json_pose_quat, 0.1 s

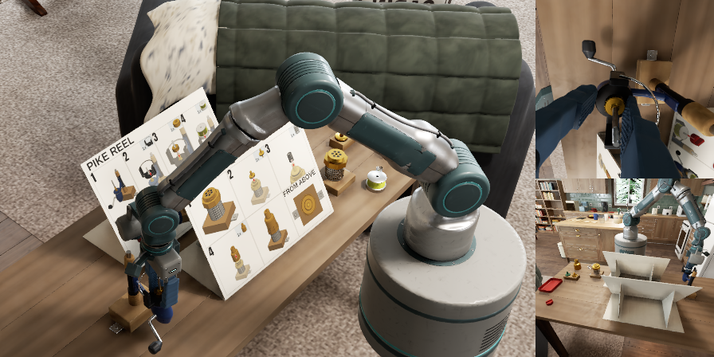R 390 506 146, 11 -1 -99, 98 -14 11, 37. Base. Camera -522 1134 1410, 52 -55 -66, -70 -71 3
{"arm": {"position": [0.390, 0.506, 0.146], "rotation": [0.041, 0.753, 0.656, 0.037], "gripper": 0.037}, "base": [0.000, 0.000, 0.000]}

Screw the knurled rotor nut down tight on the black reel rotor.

{"arm": {"position": [0.391, 0.511, 0.146], "rotation": [0.033, 0.621, 0.782, 0.043], "gripper": 0.038}}
